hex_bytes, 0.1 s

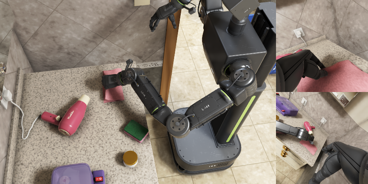R 109 826 927, 0 100 0, -99 0 -15, 81, tips 13 -10 103, 18 89 104, 3 90 105, -11 90 102, -24 88 86. L -155 1088 831, -24 89 39, 97 19 17, 0, tips 12 -30 105, 14 -43 106, 5 -38 53, -9 -36 47, -18 -35 43. Camera 1128, 0 82 58, 100 0 0

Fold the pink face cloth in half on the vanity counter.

8008008008008008000008008008008008008008008008008008008008008008007F27FB81E76E8037B9FE1800800800800800800800800800800800800800800800
